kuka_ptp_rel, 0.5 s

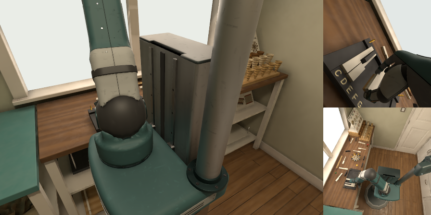R joints 102 26 140 -25 -26, -30 -416 79, -28 -3 -96, 15 -99 -1, 31, tips 16 15 124, 15 77 125, 6 45 63. Torso joints 648. Base. Camera 166 356 574, -43 -72 -54, -86 51 0

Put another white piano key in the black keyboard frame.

PTP_REL {A1 -0.28, A2 5.44, A3 -1.44, A4 -3.89, A5 -0.16}
GRIP(16.0)
